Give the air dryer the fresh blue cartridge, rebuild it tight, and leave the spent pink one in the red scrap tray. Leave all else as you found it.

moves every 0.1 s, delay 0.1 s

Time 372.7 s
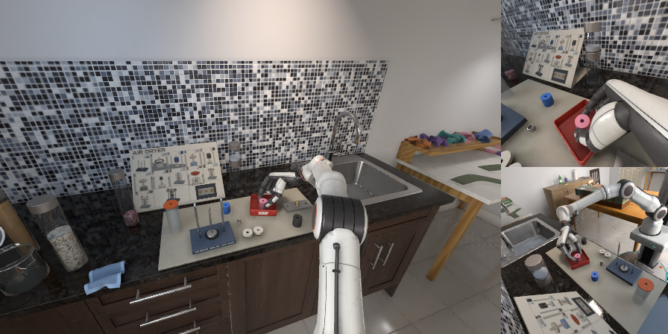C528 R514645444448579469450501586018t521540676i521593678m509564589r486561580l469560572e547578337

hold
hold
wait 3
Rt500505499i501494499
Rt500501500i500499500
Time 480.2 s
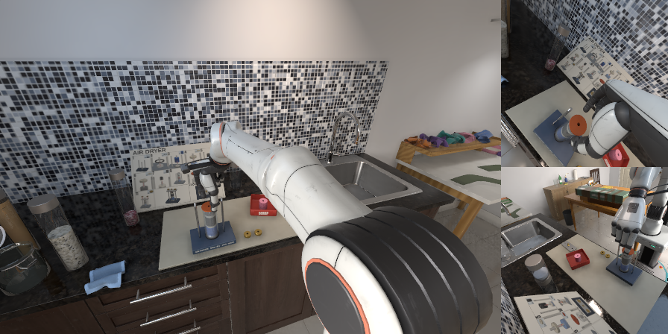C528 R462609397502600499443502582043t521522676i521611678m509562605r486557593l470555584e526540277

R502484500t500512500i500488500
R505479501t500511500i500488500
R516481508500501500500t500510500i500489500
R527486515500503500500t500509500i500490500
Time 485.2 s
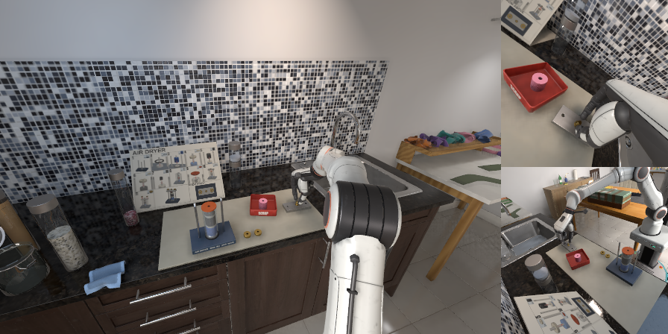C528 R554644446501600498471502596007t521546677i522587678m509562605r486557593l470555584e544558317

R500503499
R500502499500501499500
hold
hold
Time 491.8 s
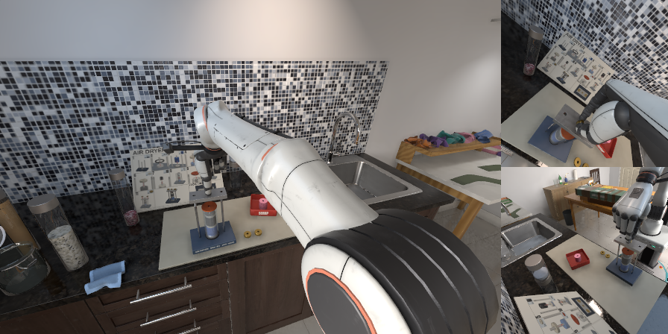C528 R462598398501600499466501594000t522553677i523580678m509564589r486561580l469559572e526540276

hold
hold
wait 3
R502499499
hold
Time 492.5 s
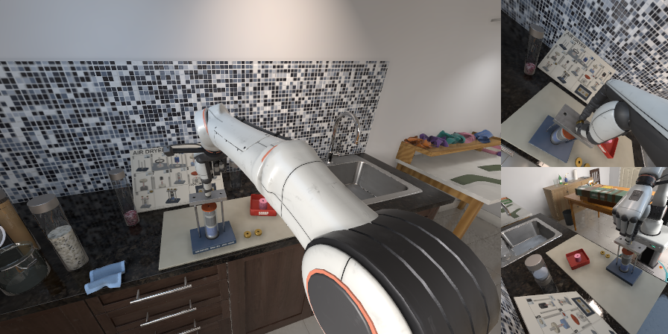C528 R462598398501600499466501594000t522553677i523580678m509564589r486561580l469559572e526540276

R502498499
hold
hold
R501499499500499499500
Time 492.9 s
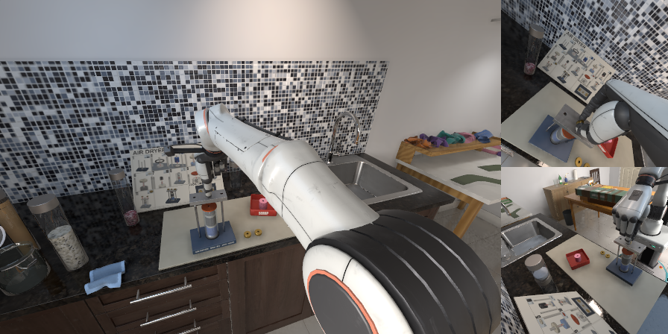C528 R463598398501600499466501594000t522553677i523580678m509564589r486561580l469559572e526540276

R501499499501498500500
R500499499501497500500
R501499498502497500500
R501500498502497501500
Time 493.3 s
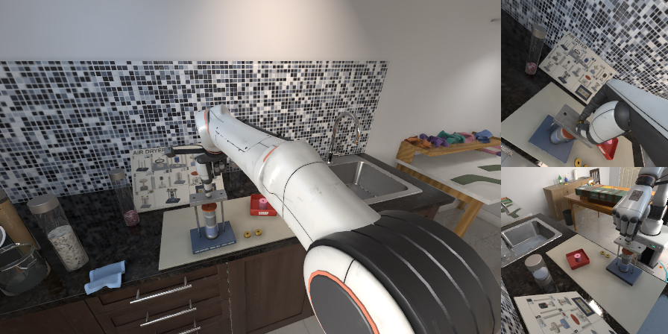C528 R463599398501600500463501593000t522553677i523580678m509564589r486561580l469559572e526540275

R501499498501497501500
R501498499501497500500
hold
hold
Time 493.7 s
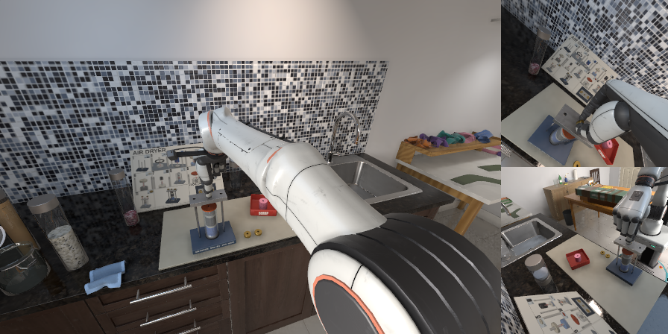C528 R462599398501600502459499591000t522553677i523580678m509564589r486561580l469559572e527540274

hold
R501500498
R501501498
R501502499
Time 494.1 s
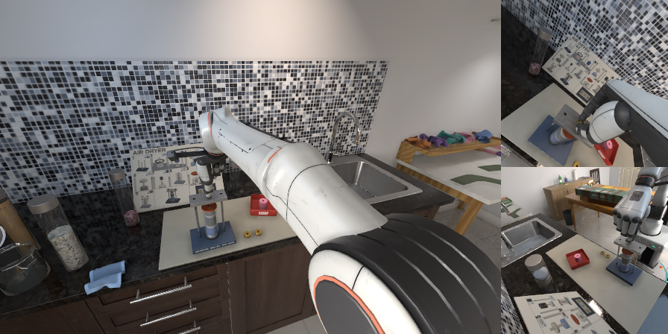C528 R463600397501600502459498591000t522553677i523580678m509564589r486561580l469559572e527540274

R501502499
R501502499
R501502499
R501502500
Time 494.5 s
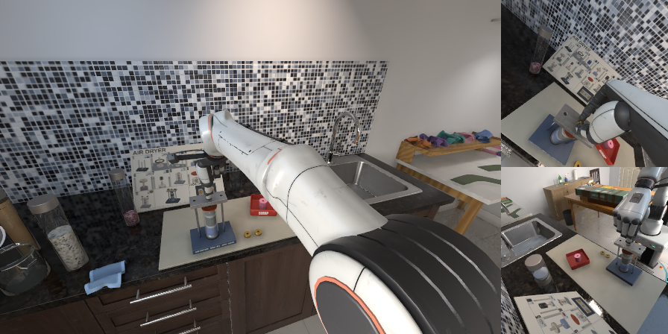C528 R462601397501600502459499591000t522553677i523580678m509564589r486561580l469559572e527540274

R501502500
R501502499
R501502498
R501502498
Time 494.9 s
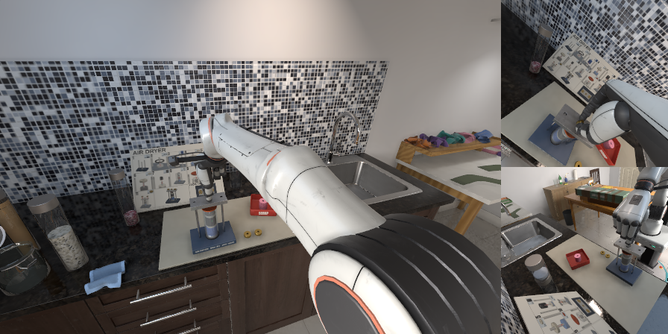C528 R463603398501600502459499591000t522553677i523580678m509564589r486561580l469559572e527540274

R501502499
R501502500
R501503500
R501498499
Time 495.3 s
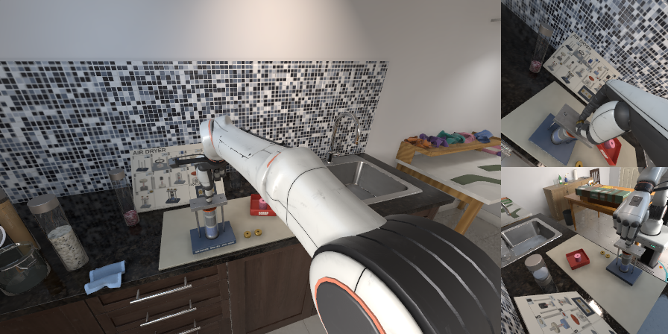C528 R462604397501600502459498591000t522553677i523580678m509564589r486561580l469559572e527540274

hold
hold
hold
hold
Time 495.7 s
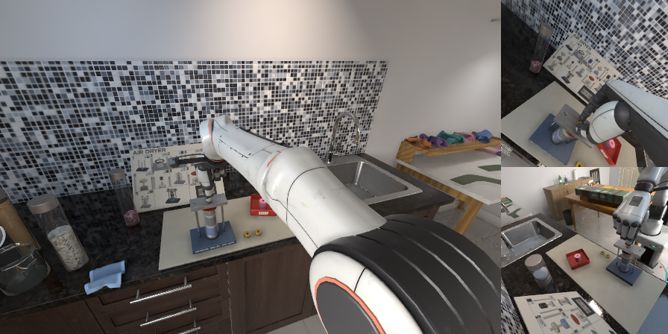C528 R462603397501600502459498591000t522553677i523580679m509564589r486561580l469559572e527540274

hold
R502499500
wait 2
R501499500
R501500500
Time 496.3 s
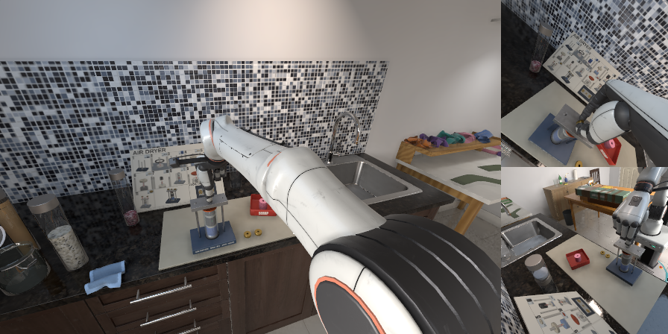C528 R463604398501600502459499591000t522553677i523580679m509564589r486561580l469559572e527540274

R501501500
R501502499
R501501499
R501501499
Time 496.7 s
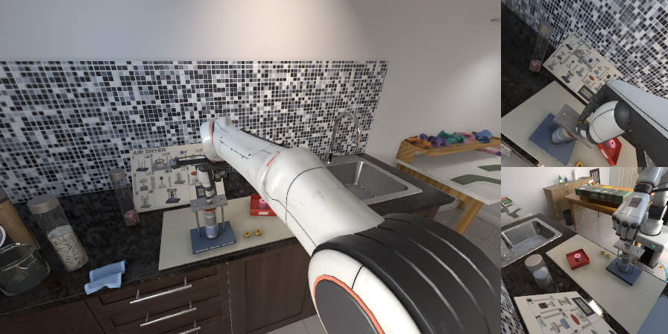C528 R463605398501600502459499591000t523553677i523580679m509564589r486561580l469559572e527540274

R501501499
R501501499
R501501499
R501501499
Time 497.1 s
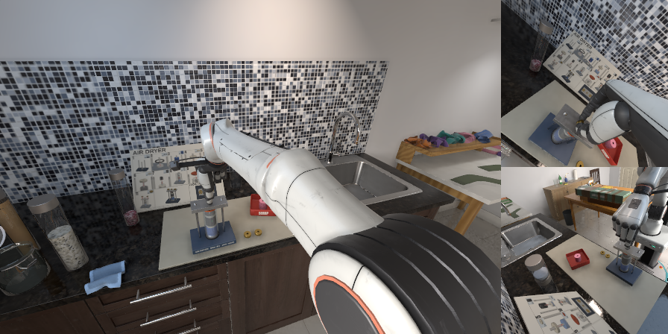C528 R463606398501600502459499591000t523553677i523580679m509564589r486561580l469559572e527540274

R501502499
hold
R501498499t501517494
hold
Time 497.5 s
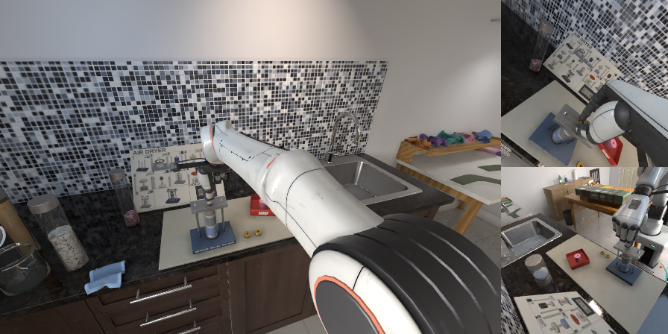C528 R463606398501600502459498591000t522553677i523580679m509564589r486561580l469559572e527540274

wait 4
R501500500t501514496i502485495
Rt500505498i501494498
R501499499t500499500i500501500
Rt500499500i500501500
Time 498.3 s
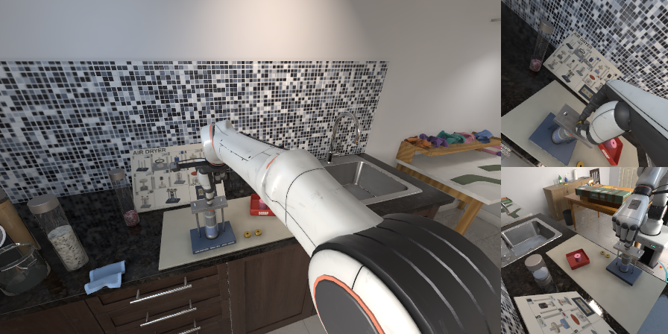C528 R463606398501600502459498591000t522552677i523580679m509564589r486561580l469559572e527540274

Rt500499500i500502500
Rt500498500i500502500
Rt500495500i499506500m500499502r500499501l500499501
Rt500490500i499511499m500497505r500499502l501497504
Rt500489500i499512499m500496508r500497509l500498504
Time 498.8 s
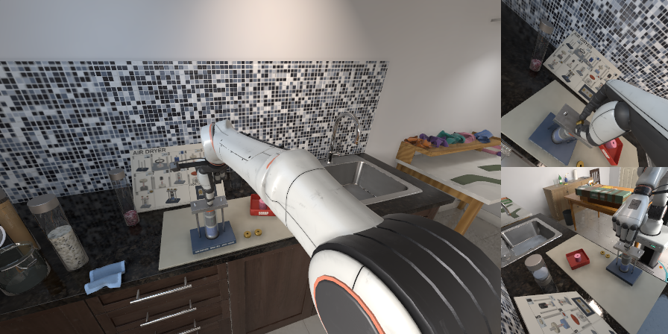C528 R463606398501600502459498591006t522548677i523585679m509564590r486560580l469559573e527540274

Ri499508500m499500507r500497507l501498508
Rt499496500m500500506r500499504
Rr500498504l501499503
Rm500500503r500499504l500500502
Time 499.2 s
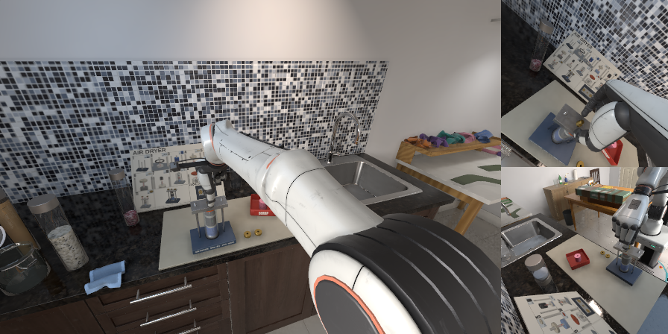C528 R463606398501600502459498591019t522538677i522596678m509562599r486557588l469556581e527540274

R501498499m500500503l500500503
R501497499m499500503r500500503
R501493500m500500503r500501502l501500502
R501490500m500500503r500501502
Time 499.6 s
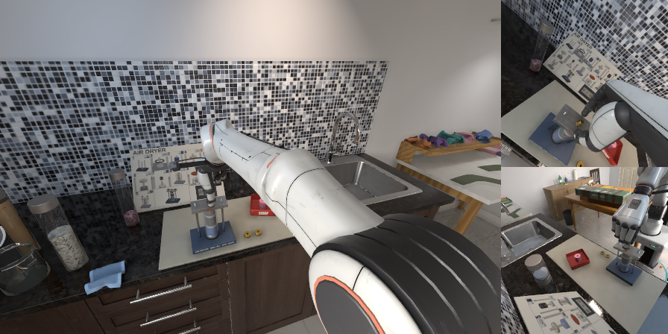C528 R463606398501600502459498591019t521537677i522596679m509561602r486556592l469556584e527540274

R501490499m500501503
R501491499
R501492499
R501495500
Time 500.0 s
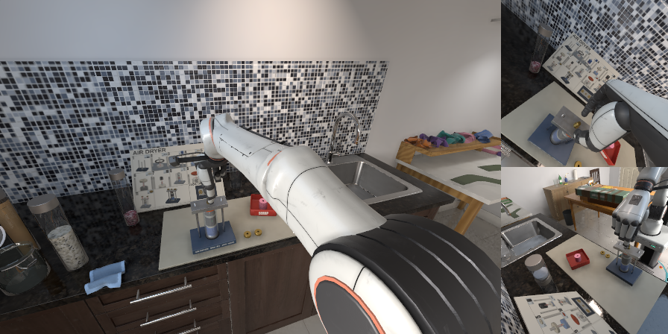C528 R463602398501600502459498591020t521537677i522596678m509562605r486557594l470556584e527540274

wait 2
R501499499
hold
Rt500499500i500501500
R502496500t500497500i500503500
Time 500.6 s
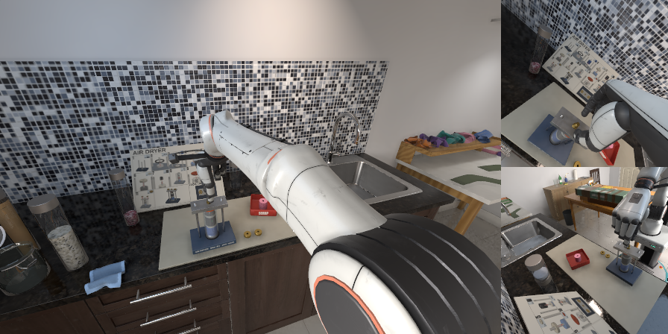C528 R463601398501600502459498591020t521537677i522596678m509562605r486557594l470556584e527540274

R504494500
R510491501
R516490501
R525493502
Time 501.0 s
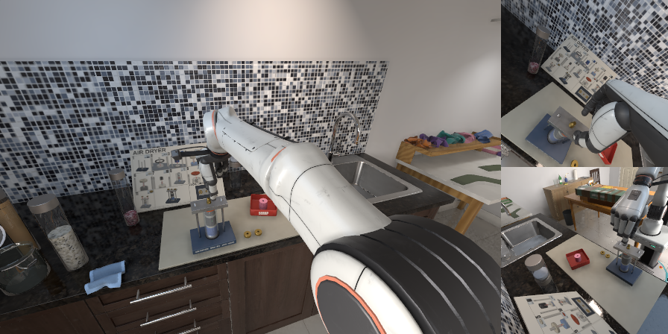C528 R466598398501600502459498591024t521535677i522598679m509562605r486557594l470556584e527540274

R533498502499501500500
R537502502498502500500
R536503502499502500500
R535507502499502500500
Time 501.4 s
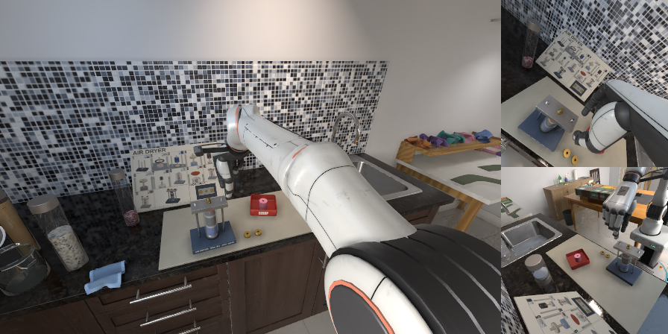C528 R479598400501600501460499592024t521535677i522598679m509562605r486557594l470556584e529540271

R533511502
R527518502499501499500
R521525501499501499500
R513531500
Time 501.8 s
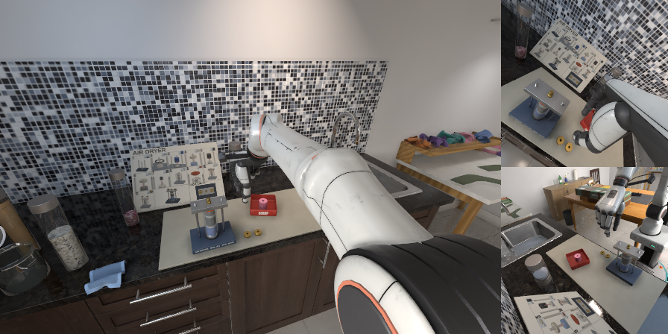C528 R493606401500600499462501593024t521535677i522598679m509562605r486557594l470556584e530540270

R508533500500501499500
R503534499
R501535499
R501536499
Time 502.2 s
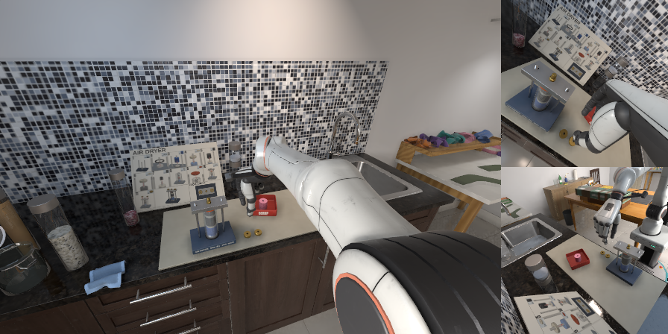C528 R495622401501600499463502593024t521535677i522598679m509562605r486557594l470556584e530540271

R502535500
R502533499
R501529499
R501524499
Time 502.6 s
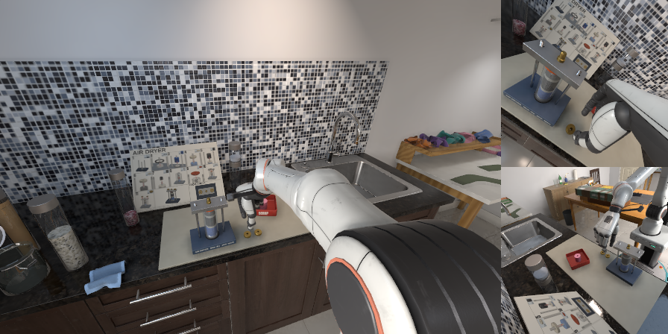C528 R496635401501600498463502593024t521535677i522598679m509562605r486557594l470556584e529540274

R501518499
R501512499
R501508499
hold
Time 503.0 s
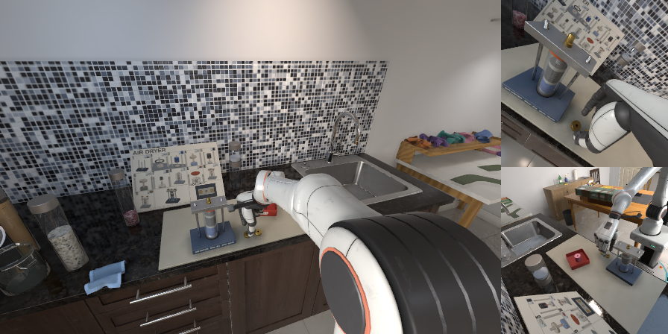C528 R496643401501600499463502593024t521535677i522598679m509562605r486557594l470556584e529540277

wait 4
R500500499
hold
hold
R500499500
hold
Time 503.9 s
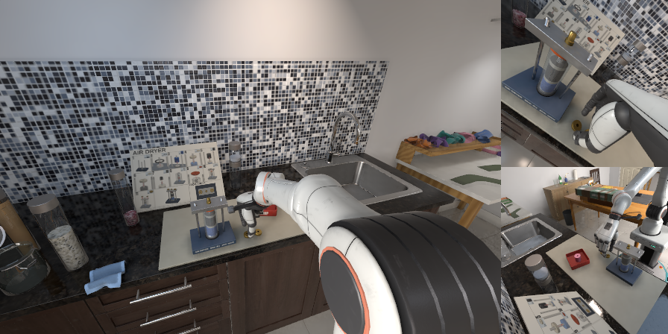C528 R496643401501600499463501593024t521535677i522598679m509562605r486557594l470556584e529540277

Rt500502500i499498500
R501501499
R501503499
R501506499
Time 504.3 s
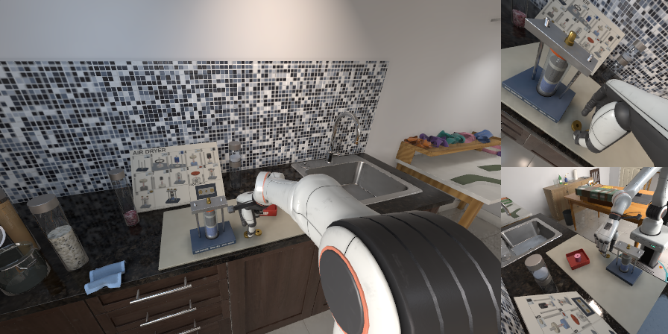C528 R496644401501600499463501593022t521536677i521597679m509562605r486557594l470556584e529540277

R500509499
R500511499
R501510499
R501506499
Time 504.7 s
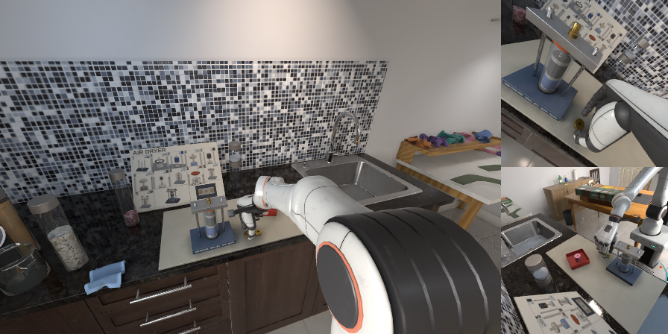C528 R496648400501600499463502593022t521536677i521597679m509562605r486557594l470556584e529541279

R501503499
hold
hold
Rt500502500i500495500
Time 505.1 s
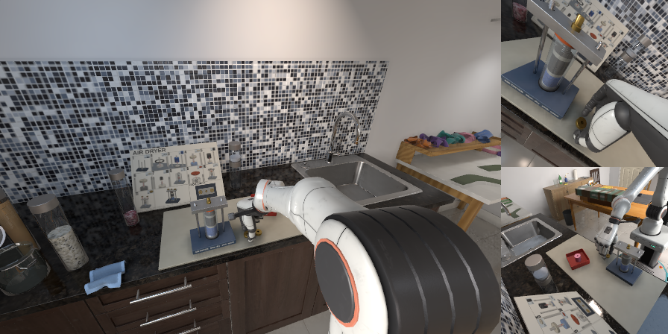C528 R496650400501600499463501593022t521536677i521597679m509562605r486557594l470556584e528541279

Rt500505500i500493500
R500500499t500505500i500492500
Rt500505500i501492499
Rt500505500i501492499
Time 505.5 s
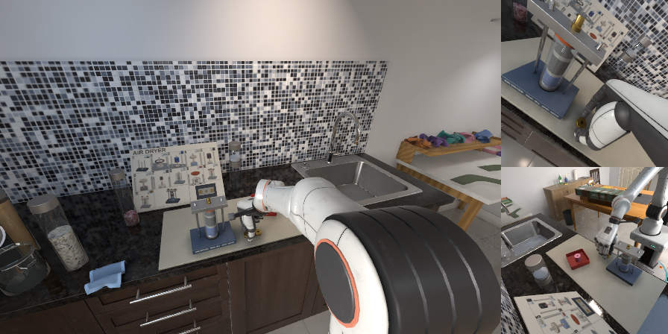C528 R496649400501600499463501593013t521541677i521590679m509562605r486557594l470556584e528541279

Rt500500499i501497499
Rt501506498i501492498m500500499r500500499l500500499
Rt501513496i502486496m500499495r500500496l500500496
Rt502519495i503482494l501500496
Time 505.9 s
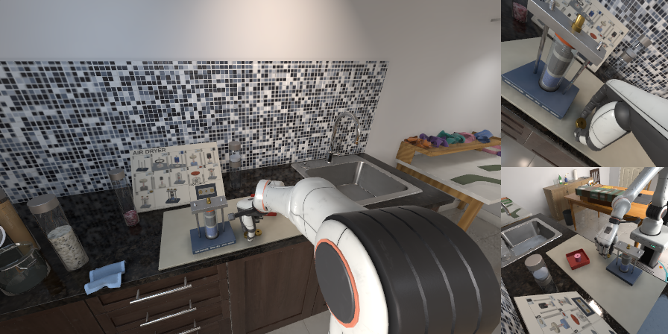C528 R496650400501600499463501593012t521541676i522588678m509562605r486557593l470556584e528541279

Rm500500495r500500496l501501496
Rm500500495r500500496l501501496
Ri502484495r500500496
Rm500500496r500501496l500501497
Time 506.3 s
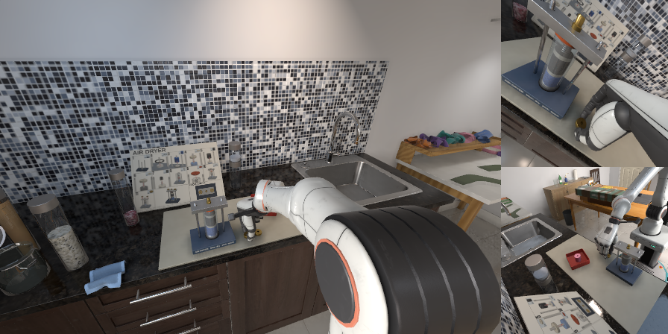C528 R496650400501600499463501593011t521542676i523586678m509562598r486557588l470557578e528541279

Rm500500496r500501496l500501497
R501497499500499500500
R500493499m500500496r500501496l500501497
R500487500500498500500
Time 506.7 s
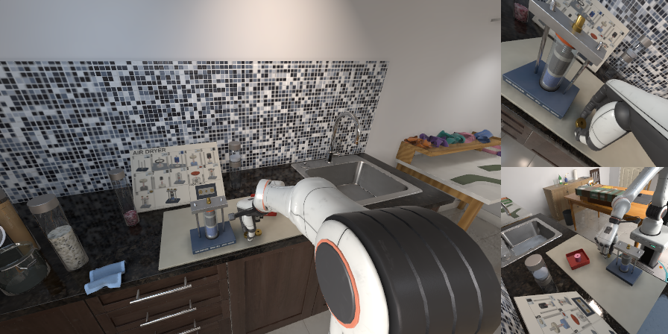C528 R496649400501600499462502593011t521542676i522586678m509562594r486558583l470558575e529541279

R500481500500496500500t503518495m500501497r499501497l500501498
R501474500500494500500
R500469500500493500500m500502498r499502499
R499467500500491501500
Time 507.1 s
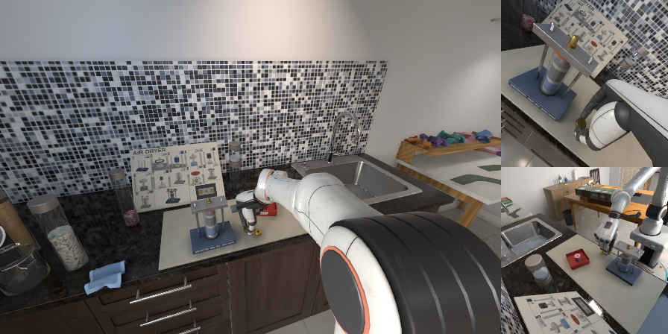C528 R496638400502600500454501589011t522542676i522587678m509563590r486559580l469559573e529540276

R499467500499488501500
R499468500499486500500r500502499
R499470500500484500500
R498470500500484500500
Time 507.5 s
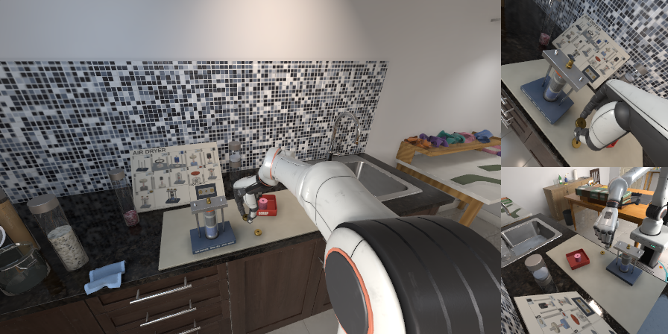C528 R495626400502600500440501580012t522542676i522587678m510564589r486561580l469559573e530540276

R497470500499484501500
R498471500499484501500
R498471501499484500500
R498471500499484500500
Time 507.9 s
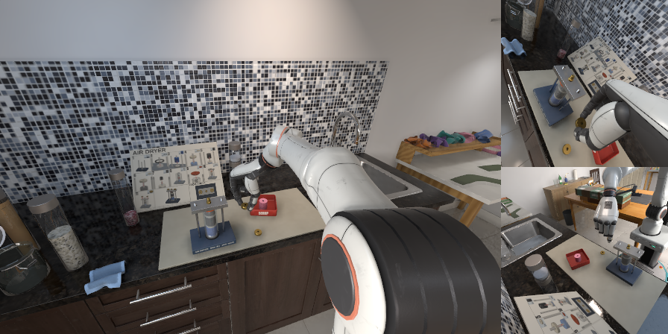C528 R494613400502600501422501562012t522542676i522587678m510564589r486561580l469559573e530541279

R497472500499484500500
R495474500499484501500
R491478500498485501500
R485483500498485500500
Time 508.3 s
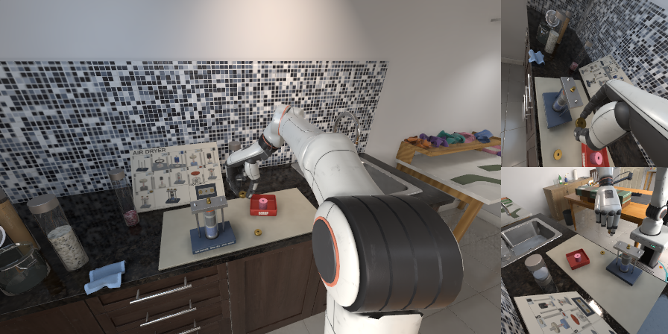C528 R491601400502600501409501541012t522542676i522587678m510564589r486561580l469559573e530542287

R480489500499484500500
R475494500499484500500
R472498500499484500500
R472501500499485500500
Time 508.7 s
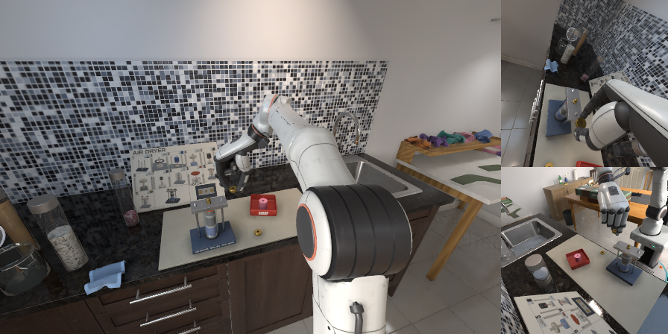C528 R482597400502600501402502518012t522542676i522587678m510564589r486561580l469559573e528545296

R475503500500487501500
R483507499500491501500
R492511499500495501500
R498510499
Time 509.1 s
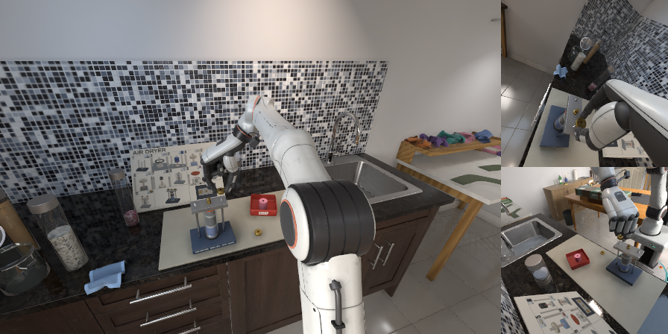C528 R472600401502600501400502500012t522542676i522587678m510564589r486561580l469559573e524549305

R501506499
R502502499
hold
hold
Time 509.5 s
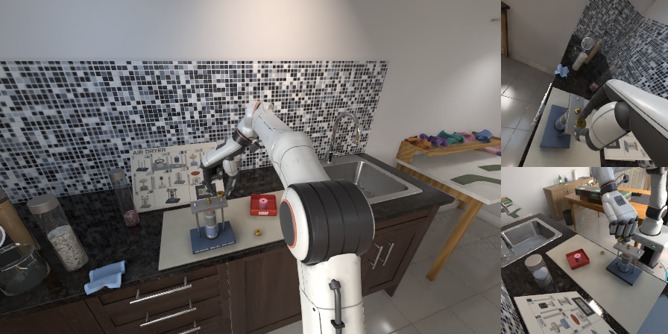C528 R472602401501600501400501500012t522542676i522587678m510564589r486561579l469559573e524549305

hold
R501500499
hold
R501500500
R502501499
hold
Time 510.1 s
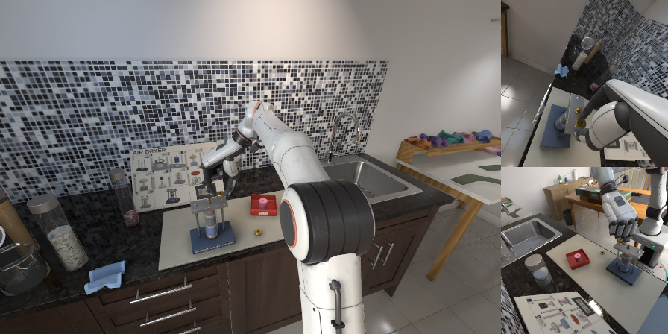C528 R472603401501600501400501500012t522542676i522587678m510564589r486561579l469559573e524549305

R501499499
hold
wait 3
R501500499
R501501499
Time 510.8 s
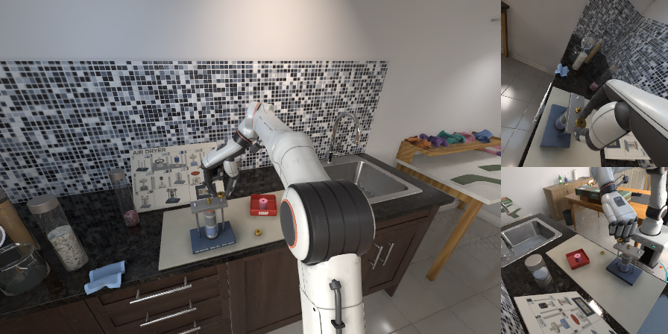C528 R472603401501600501400501500012t522542676i522587678m510564589r486561579l469559573e524549305

R501501499
R500501499
R500501499
R501501499
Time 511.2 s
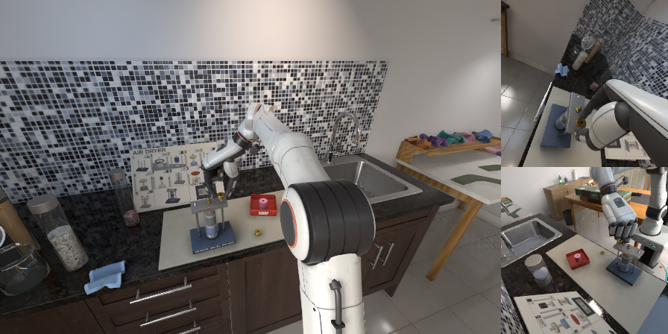C528 R472604401501600501400501500012t522542676i522587678m510564589r486561580l469559573e524549305

R501501499
R501501499
R501501499
hold
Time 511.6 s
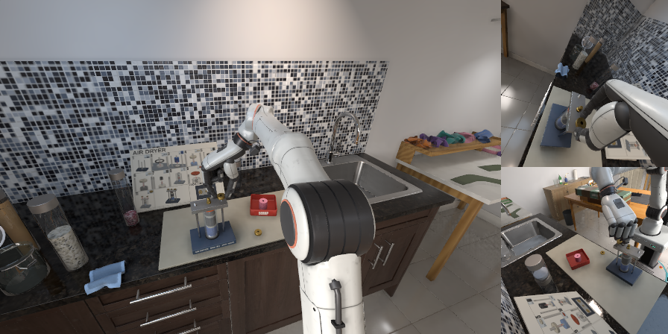C528 R472605401501600501400501500012t522542676i522587678m510564589r486561579l469559573e524549305

R500501499
R501499499
R500498499
hold
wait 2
